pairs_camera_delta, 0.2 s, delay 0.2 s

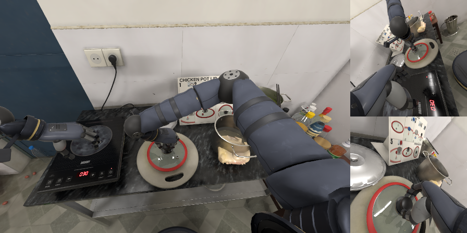R -39 130 596, 0 73 69, 88 -32 34, 32, tips 15 23 124, 24 70 125, 6 70 125, -10 42 56, -22 42 51. L -320 120 461, 0 73 69, -84 38 -40, 60, tips 15 -10 125, 21 -84 125, 4 -84 125, -12 -85 122, -27 -87 109. Base. Head -18 43. Camera 575, 0 -73 -68

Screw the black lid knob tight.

R: position x=+1 y=+2 z=+0 rotation rx=-0.2 ry=-13.0 rz=-12.8 grip=+9 thumb thumb_x=-1 thumb_y=-5 thumb_z=+0 index index_x=+0 index_y=+6 index_z=+0 middle middle_x=+0 middle_y=+5 middle_z=+0 ring ring_x=+0 ring_y=+0 ring_z=+0 little little_x=+1 little_y=+0 little_z=+0 | L: position x=+0 y=+0 z=+0 thumb thumb_x=+0 thumb_y=+0 thumb_z=+0 middle middle_x=+0 middle_y=+0 middle_z=+0 ring ring_x=+0 ring_y=+0 ring_z=+0 little little_x=+0 little_y=+0 little_z=+0 | base forward=+0 left=+0 turn_left=+0.0
